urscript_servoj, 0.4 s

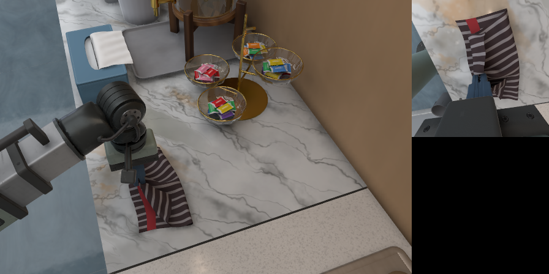R joints -60 103 34 49 0 -103 -73, 336 489 63, 0 0 -100, 73 68 0, 3. Camera 658 142 737, -27 58 -77, 90 43 0
servoj([-1.0417, 1.7980, 0.034, 0.049, 0.0000, -1.8005, -1.2790])
rq_move(247)

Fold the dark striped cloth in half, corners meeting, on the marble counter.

servoj([-1.0412, 1.7762, 0.033, 0.048, 0.0004, -1.7787, -1.2795])
rq_move(240)
